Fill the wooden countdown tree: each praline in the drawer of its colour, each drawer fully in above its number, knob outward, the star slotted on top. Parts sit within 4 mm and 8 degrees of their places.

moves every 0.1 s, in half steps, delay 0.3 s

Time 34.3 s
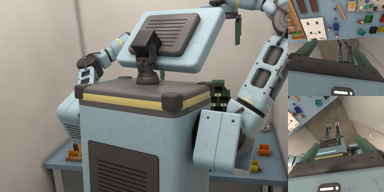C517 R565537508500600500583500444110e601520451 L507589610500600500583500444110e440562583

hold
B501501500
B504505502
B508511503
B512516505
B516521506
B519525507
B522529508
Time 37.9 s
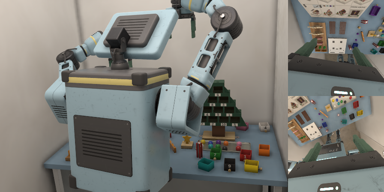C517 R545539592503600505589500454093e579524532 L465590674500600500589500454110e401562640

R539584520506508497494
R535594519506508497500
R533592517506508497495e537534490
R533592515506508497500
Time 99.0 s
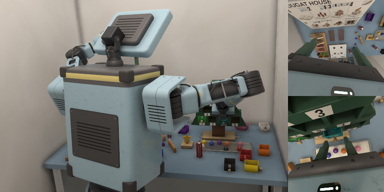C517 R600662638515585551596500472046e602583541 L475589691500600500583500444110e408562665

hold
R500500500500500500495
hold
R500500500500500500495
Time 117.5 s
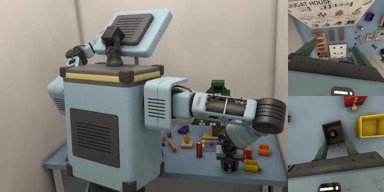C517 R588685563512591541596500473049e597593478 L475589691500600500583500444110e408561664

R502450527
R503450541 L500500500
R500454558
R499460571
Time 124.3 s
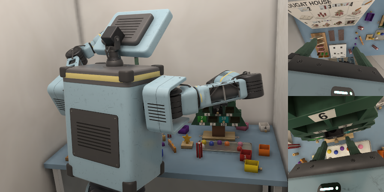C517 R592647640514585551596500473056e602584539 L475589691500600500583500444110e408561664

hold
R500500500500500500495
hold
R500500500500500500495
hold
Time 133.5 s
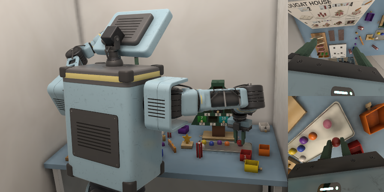C517 R612677608500600501576501435026e603594536 L475589691500600500583500444110e408561664

R499500480500534500500
R501500479500536500500
R502498480500536500500
R502500480500534500500
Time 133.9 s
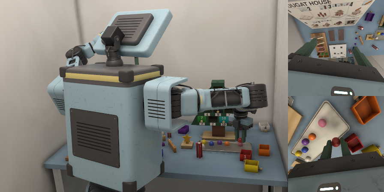C517 R612675604500600501559500419026e604593532 L475589691500600500583500444110e408561664

R502498480499534501500e504490484
R504498479499534501500
R502498480500536500500
R501500479500536500500
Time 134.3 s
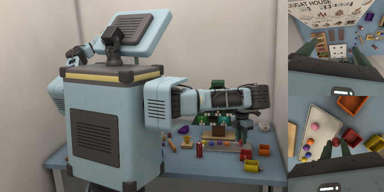C517 R613675600500600500536500407026e604592528 L475589691500600500583500444110e408561664

R501500479500534500500
R501500479500534500500
R501500479500536500500
R501500479500534500500
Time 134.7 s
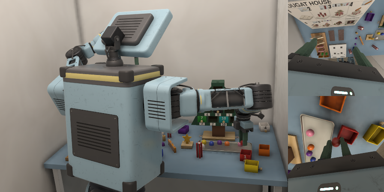C517 R613674595500600500510500401026e605591523 L475589691500600500583500444110e408561664

R501500479500534500500
R499500480500532500500
R501502482499528501500
R501502484499524501500
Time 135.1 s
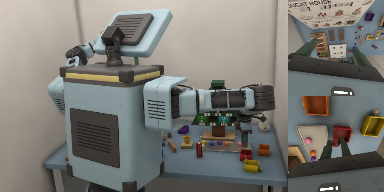C517 R613674591500600501484501401026e605591519 L475589691500600500583500444110e408561664

R501504490500522500500
R500506492500518500500
R500514494500510500500
R500520494500506500500
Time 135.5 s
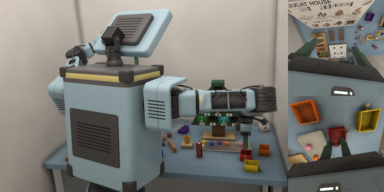C517 R614675587500600500465500406026e605592516 L475589691500600500583500444110e408561664

R500516497
hold
hold
hold
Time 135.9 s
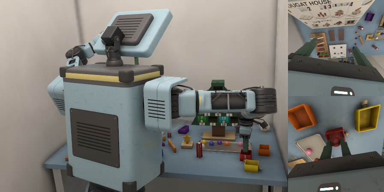C517 R613678586500600500460500409026e605593516 L475589691500600500583500444110e408561664

R500508500500498500500
R500516500
R501522501
R501522501
R501522501e500502511
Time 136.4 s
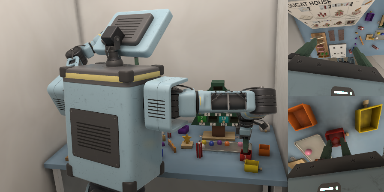C517 R613680586500600500460500408026e605594516 L475589691500600500583500444110e408561664

R500522500
R499520501
R497516500
R499510499
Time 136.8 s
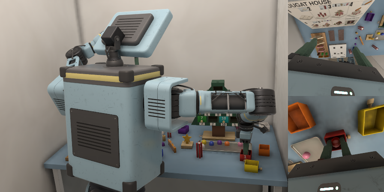C517 R614685587500600500461500408026e605595518 L475589691500600500583500444110e408562665

hold
hold
hold
R500500500500500500504
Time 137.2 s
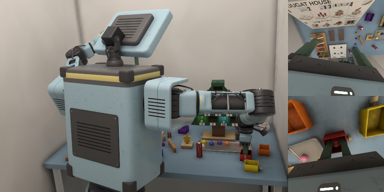C517 R613687587500600500461500408026e605596519 L475589691500600500583500444110e408561664

hold
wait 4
R500486500
R500470500
R500462500
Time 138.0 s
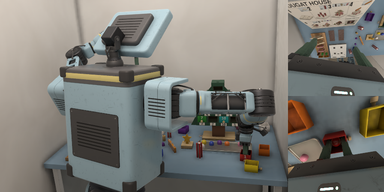C517 R613687587500600500461500408030e605596519 L475589691500600500583500444110e408561664

R501462499
R503464500499498499500
R501470501500494497500
R500482500500488497500
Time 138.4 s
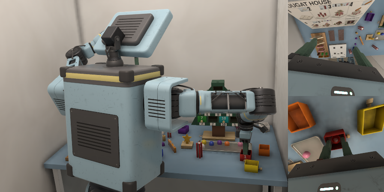C517 R614681586500600500460500408030e605593516 L475589691500600500583500444110e408561664

R499494499498482496500
R497500497497476494500
R498502496497472492532
R498502496497470492500
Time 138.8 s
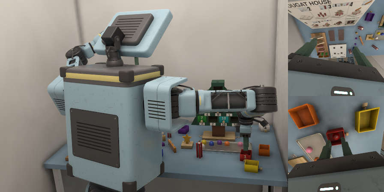C517 R614675586502600500466501406030e606591515 L475589691500600500583500444110e408561664

R497502494498466490500
R498502493500466492500
R498500493500466492500
R497500494501466490500e500492489
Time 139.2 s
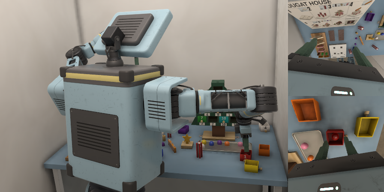C517 R613676586508600499487500401061e606591515 L475589691500600500583500444110e408561664

R497500494501466490500
R497500494501466490500
R497502494503468491500
R498500496503468491500
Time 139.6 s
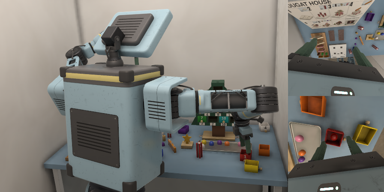C517 R613676584515599502513500401062e606590512 L475589691500600500583500444110e408561664

R498500496503466491500
R498500496505466491500
R498502496505466491500
R498502493504466493500
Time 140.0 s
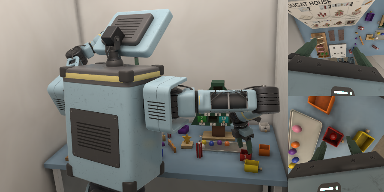C517 R612676583520598508537500407062e605590508 L475589691500600500583500444110e408561664

R498500493504466493500
R498500496507466493500
R498500496507466493500
R500500494507466493500
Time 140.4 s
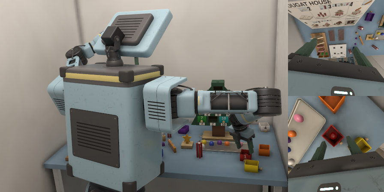C517 R612676582523596517560500420062e605590502 L475589691500600500583500444110e408561664

R498502493508468494500
R497502494507468496500
R498502496507470496500
R501500496506474497500
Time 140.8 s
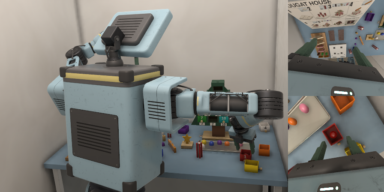C517 R611676581523593528578500438062e603591496 L475589691500600500583500444110e408561664

R500502497506478497500
R500512500504486498500
R501524501503492500500e503500511
R503532506500496500500
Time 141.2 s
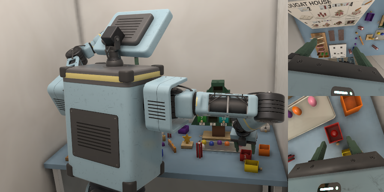C517 R611676580518591536590500456062e602591491 L475589691500600500583500444110e408561664

R502534507500498500500
R500530506
R500524503
hold
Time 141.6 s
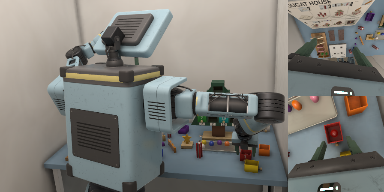C517 R611682581517591539592500461062e603592494 L475589691500600500583500444110e408562665

R500504500
hold
hold
hold
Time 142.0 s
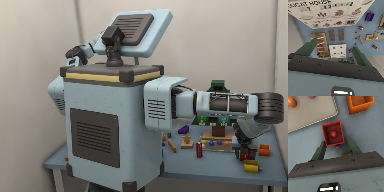C517 R611686581516591539592500461062e603593496 L475589691500600500583500444110e408561665

R500500500500500500495
hold
R500500500500500500495
hold
R500500500500500500495
hold
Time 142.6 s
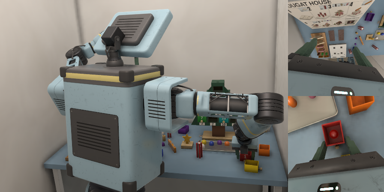C517 R611686581517591539592500461052e603593496 L475589691500600500583500444110e408562665

R500500500500500500495
hold
R500500500500500500495
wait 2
R501486501
R502470504
R502456507
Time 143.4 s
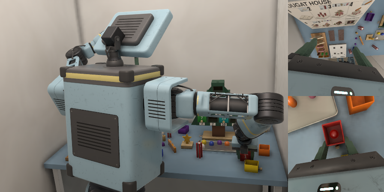C517 R611686581517591539592500461049e603593496 L475589691500600500583500444110e408562665

R499448510
R495442517
R492438529500498500500
R490440546500496500500
